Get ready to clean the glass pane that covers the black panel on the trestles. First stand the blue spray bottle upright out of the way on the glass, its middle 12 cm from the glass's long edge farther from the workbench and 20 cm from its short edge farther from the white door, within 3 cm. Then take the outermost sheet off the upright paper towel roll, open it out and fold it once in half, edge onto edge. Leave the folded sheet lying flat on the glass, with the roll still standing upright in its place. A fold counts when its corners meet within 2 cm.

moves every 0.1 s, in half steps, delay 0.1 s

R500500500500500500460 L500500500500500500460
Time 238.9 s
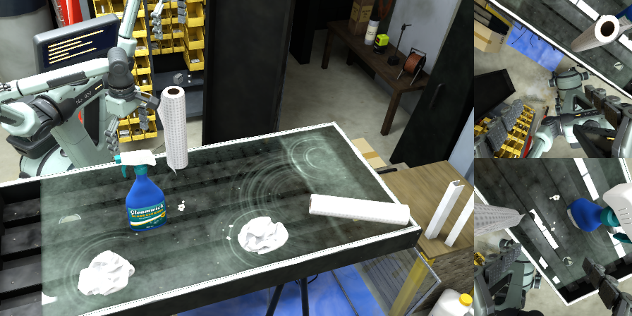C542 R436696483500600500455500410116e355655465 L456656569500600500455500410116e425635637

R494498498502502500460 L498500496498498502460
R486494493506506502460e493512488 L495500488496494504460e510504498
R473488487514512505460e487526473 L489498473492488508500e518506495
R459482480520518505460e475530471 L484498459485480513500e524508493
R449476476524522507460 L478500449481476515460e532512495
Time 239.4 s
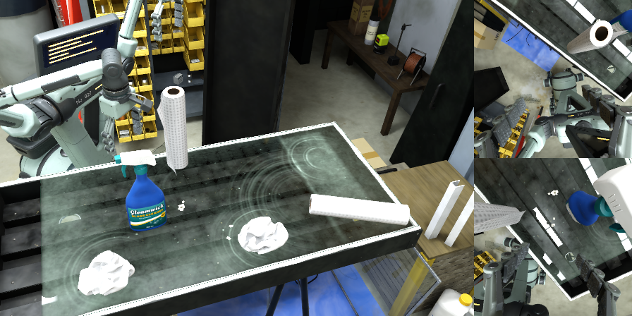C542 R431694481498600507449505414087e353658462 L454656565496600495462494408103e427636637

R443474473526524507460 L476500447481476517461e538516498
R443474473528524507500e463536472 L478500445481474517500e540518500
R443474473528524509500e469542471 L479498443479474517500e540520502
R443476473526524509500e460522488 L476498445479474519500e536520504
R445476473526524509500e447490514 L478498447479474519500e524514505
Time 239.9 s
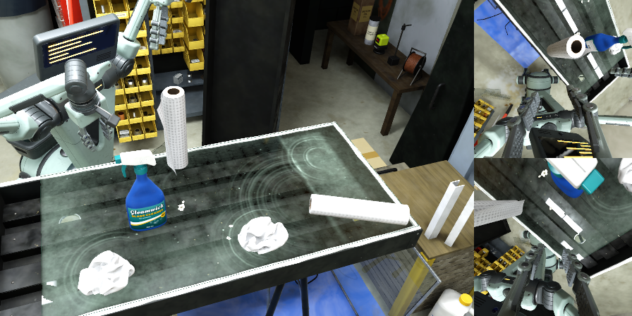C542 R416687474497594533431521431040e343667454 L448656550484596475488473405058e437640636

R453480476528524509500e449482522 L476498447479474517500e518512507
R465492476528524509500e461492512 L476498445479474517500e526516507
R479508475526524509500 L481498443479474517500e532520507
R489520477526524509500e485542475 L481498443479474517500e520514509
R495526478526524509500e490562463 L478498445479474517500e506506510
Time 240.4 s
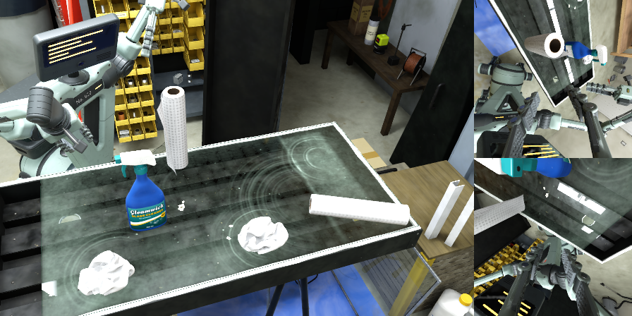C542 R406685467501583556415530456040e331667456 L442655535478586453517456412058e444644637

R495528476526524507500e492568464 L478498445479474517500e497502512
R497526478526524507500e489570467 L480498445479474517500e502504510
R497526478528524507500e487570471 L480498445479474517500e510508506
R497526478528524507500e485568477 L480498447479474517500
R497526478526524507500e481568483 L480502449479474517500
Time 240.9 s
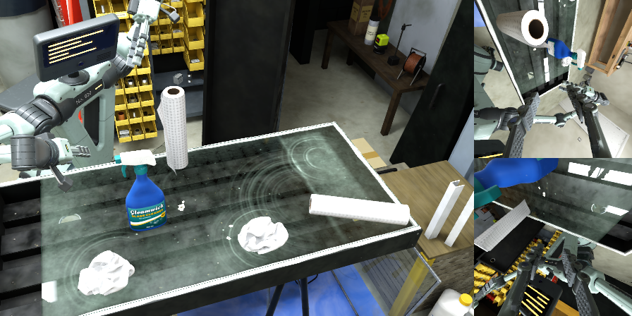C542 R405693461510566574406531485040e328685447 L436654520479571433546446429058e445645638

R497526478526524507500e483564487 L482508453479472517500e495500512
R497526476528524507500e480562491 L486514459479472517500e503504514
R497526476528524507500e476560495 L490518461479474517500
R497526476526526509500 L490520463479474517500e490496510
R497526478526526509500 L490520463479474515500e490496504
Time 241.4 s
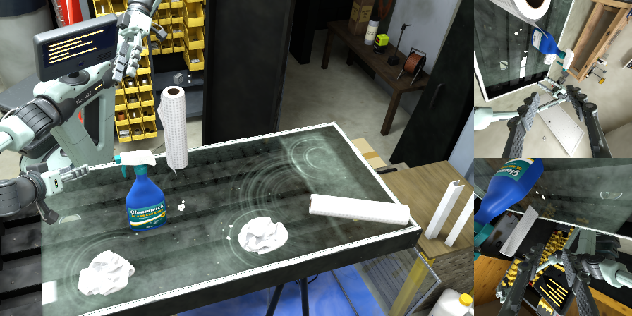C542 R404700454525547585404524515040e323703444 L432658507488554417570445454058e444645641

R497526478526524507500 L490520463479474515500e482488499
R497526476526524507500 L490520463481474517500e464476492
R495526476526524507500 L488520463481472517500e441464487
R497522480524522505500 L489518467483476513500e425460485
R499516484518516505500 L491516476485482511500e423464482
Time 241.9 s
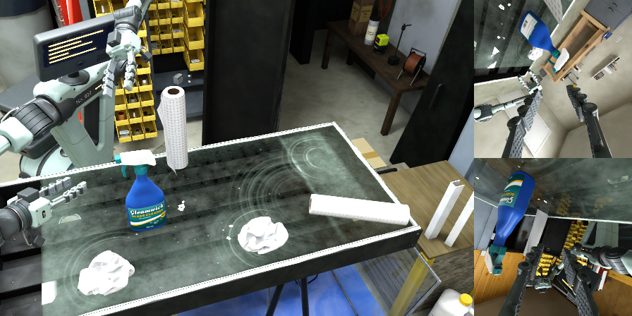C542 R403707448542528586409510541040e314714446 L428663497503537407586452484058e436640639

R499514486514512505500 L495512482488484509500e437474483
R499512488512512503500 L497510486492488508500e467486484
R498508494508508502500 L496506490e508502490
L500502496498498502500e540514496
L504500502e556522499
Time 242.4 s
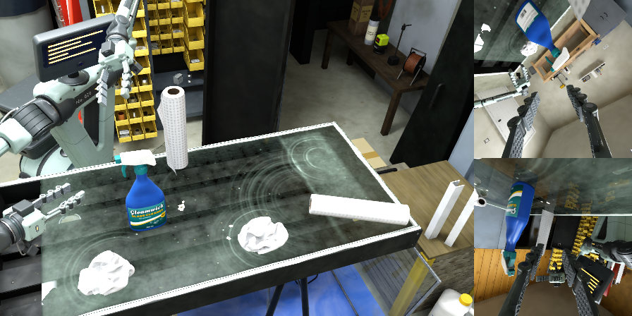C542 R403710445550520584414502551040e310721448 L427666493510530405590457496058e425635635

Le562526497
Le564530491
Le565534487
L500500500e565536485
R500502498502502500500 L498504490496492504500e547528474
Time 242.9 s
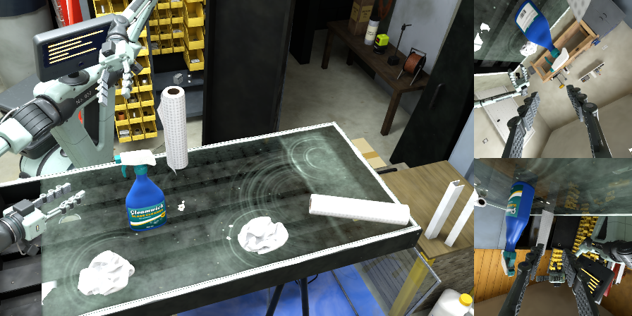C542 R403710445550520584414502551040e310721448 L427666493511530405590457497058e441642634

R500506494506506500500 L493514474487482511500e520510453
R498506492506506500500 L488524461481476517500e509502436
L492526462479472517500e505502428
L502536464479472517500e508508422
R500500500 L514550463479474517500e512516416
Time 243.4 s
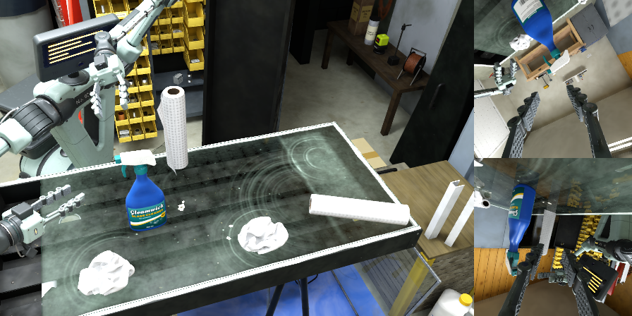C542 R403711444553517583416500554040e309722448 L426670486524521405593468517058e448646620

L524568461479474517500e516528411
L534582462479474517500e518540405
L538588462481474517500e516546405
L538584464481476517500e510550408
L531570471485480513500e505546424
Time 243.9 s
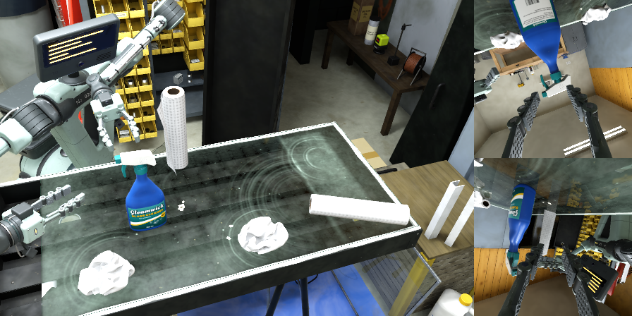C542 R403711444553517583416500554040e309722448 L433689476545509411589489544058e452654595

L523550479490486510500e502534448
L513528489494492506500
hold
hold
hold
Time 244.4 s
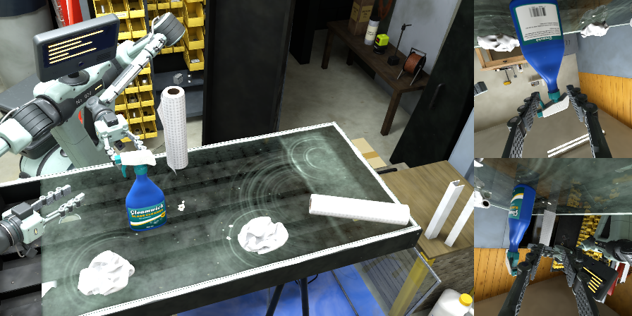C542 R403711444553517583416500554040e309722448 L438700471554505416584500554058e452662583

L504502492
L511504482
L521508469
L528508457
L530508451e499516478
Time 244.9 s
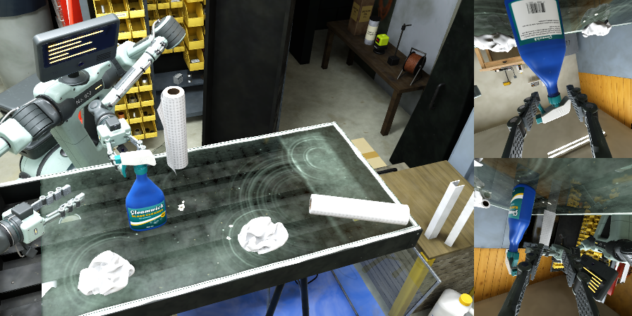C542 R403711444553517583416500554040e309722448 L441702465554505416584500555058e453664581

L528506453e495514478
L526504461
L522504467
L515502477
L509500486
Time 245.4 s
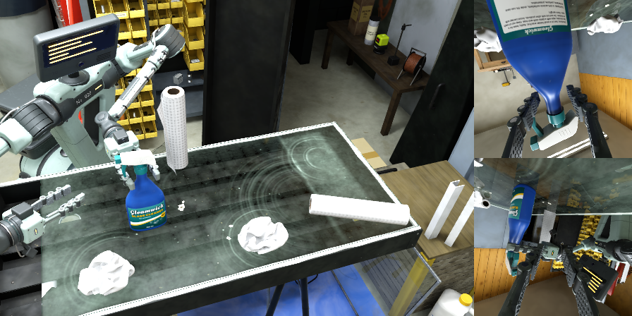C542 R403711444553517583416500554040e309722448 L448703454555505416584500555058e453669576

L504500494
hold
L500500500
L500500500500500500480
hold
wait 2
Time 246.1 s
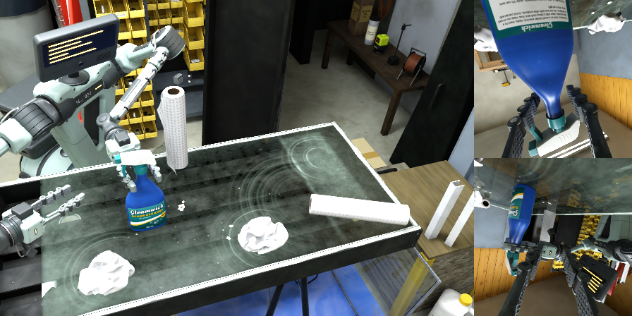C542 R403711444553517583416500554040e309722448 L449703453554505416584500554057e453670575

hold
hold
L500498500500500500462
L500496500
L500492500
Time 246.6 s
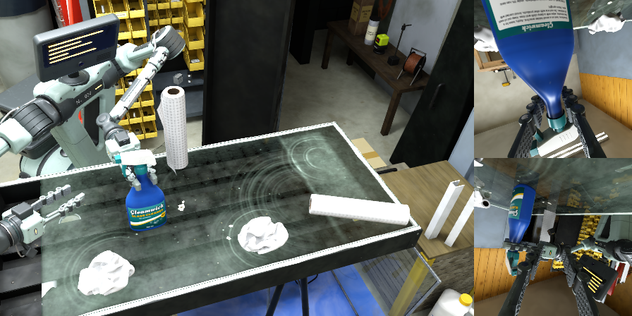C542 R403711444553517583416500554040e309722448 L449703453554505416584500554033e453670575

hold
hold
hold
hold
hold
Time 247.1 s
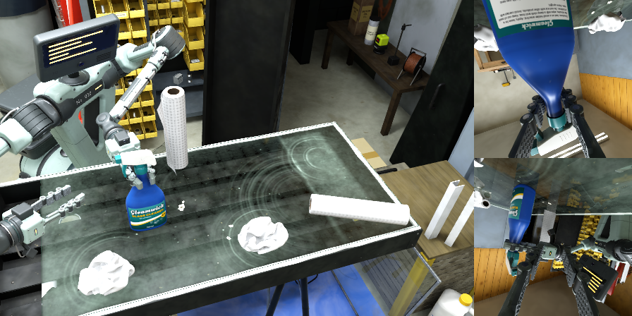C542 R403711444553517583416500554040e309722448 L449703453554506416584500554028e453669575

L500492502
L500490502
hold
hold
hold
L500490502
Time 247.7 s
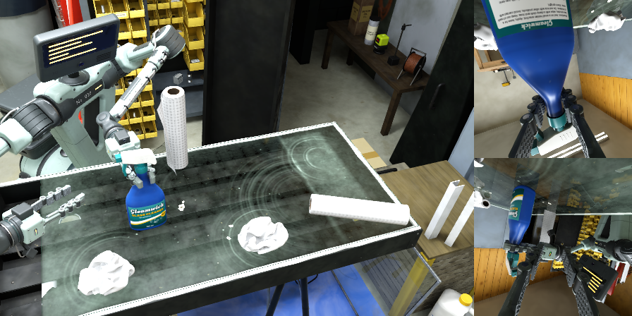C542 R403711444553517583416500554040e309722448 L449702453554505416584500554028e453669575

L500480502
L500466502e492480510
L500450502e487474513
L502430504e489470522
L508418506e491468528
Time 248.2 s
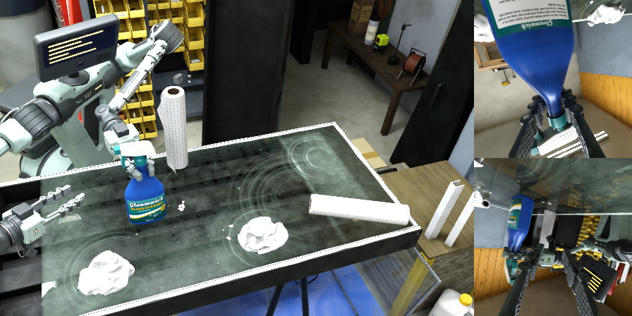C542 R403711444553517583416500554040e309722448 L449694453554506416584500554028e452666577

L512408511e491466532
L515404513e492466536
L523404517e494470540
L531408523e498474542
L535416526e500478542
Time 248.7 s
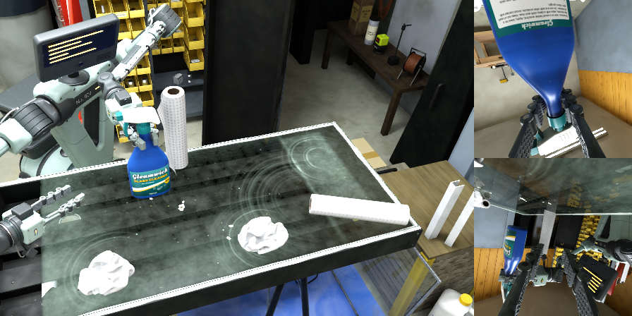C542 R403711444553517583416500554040e309722448 L454669456554506416584500554028e449657586

L533424526e500482536
L525444519e501488526
L515462513
L506482506
hold
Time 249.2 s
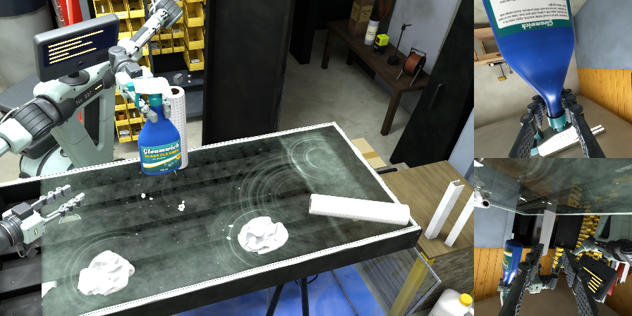C542 R403711444553517583416500554040e309722448 L461655461554506416584500554028e450653595

hold
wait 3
L498500500
hold
hold
hold
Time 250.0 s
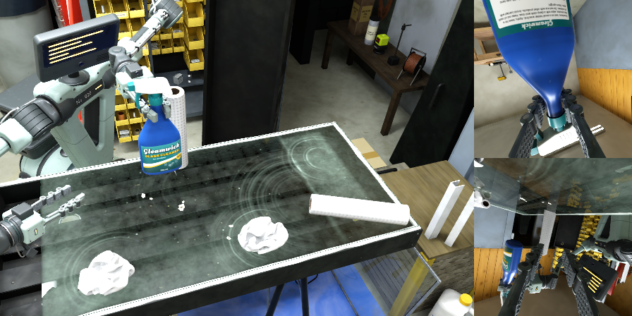C542 R403711444553517583416500554040e309722448 L461655461554505416584500554028e450653595

L512496511
L527496521
L552498538500502500500e526508543
L568498549e535512560
L581496558500502500500e539516568
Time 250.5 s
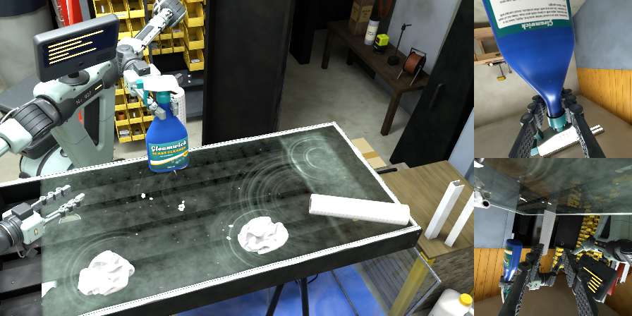C542 R403711444553517583416500554040e309722448 L467655466554505416584500554028e453654600

L583496560500502500500e535518570
L585496562500502500500e531522569
R502500502 L585498562500502500500e525522567
R508500506502498500500 L585496562500502500500e521520563
R520500511502494500500 L583496560500502500500e517520559
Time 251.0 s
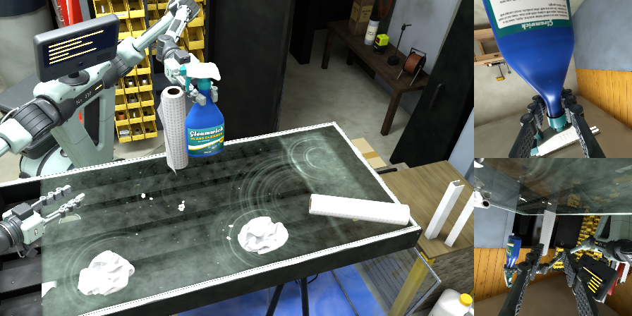C542 R403711444553517583416500554040e309722448 L491655482552505415585500552028e463659619

R535500520502490500500 L585496560500502500500e512516555
R549502526502488500500 L585496560500502500500e506512550
R559504531502486498500 L585494562500502500500e500508546
R563504533504484498500e557462481 L583496560500502500500e492500540
R563502533504484498500e565466483 L583498560500502500500
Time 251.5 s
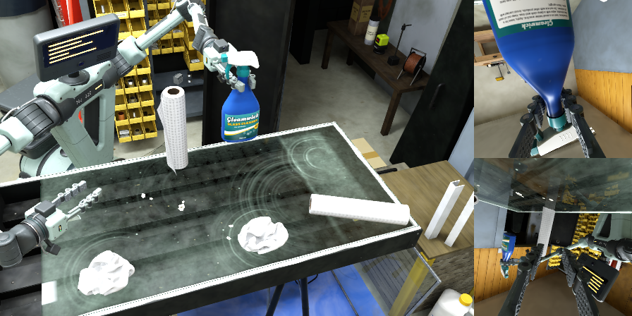C542 R414711450544515588411500545040e317712444 L515655498549506413587500550028e466664634

R564504535504486498500 L583500560e507520530
R562500535504486498500 L579514558500500498500e531552529
R563504533504486498500 L576532554e539570528
R563504533504486498500 L572548549e537576526
R563502533504484498500 L566556547e535580524
